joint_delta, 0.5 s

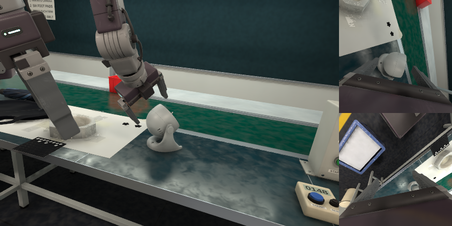R joints -27 30 115 44 26 -72, 392 73 222, 9 39 -92, -88 46 11, 110. L joints 7 52 113 -83 45 40, 405 416 150, 1 71 -70, 49 61 63, 110. Torso joints 730. Camera 655 -165 335, -29 91 -30, 94 33 9

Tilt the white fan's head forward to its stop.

R500501499499500501500 L526539479455495528500
